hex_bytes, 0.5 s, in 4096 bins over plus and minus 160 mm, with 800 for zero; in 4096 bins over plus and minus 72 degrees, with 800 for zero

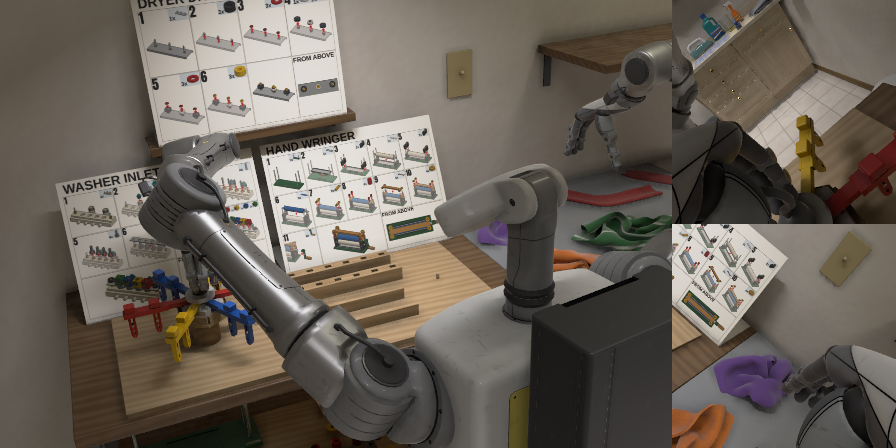R 485 575 1475, 0 100 0, -46 0 89, 104, tips 9 -10 133, 25 112 135, 7 113 135, -11 113 131. L -313 681 1253, 1 100 1, -23 -1 97, 22, tips 15 -30 134, 24 -69 135, 6 -67 135, -11 -65 131. Base. Camera 826, -3 42 91, 100 8 0

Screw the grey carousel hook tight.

7FC7FF8028008008000008008008008008008008008008008008008008058037FA80A801803C668238518137FF7B78147FF7F4808800800800800800800
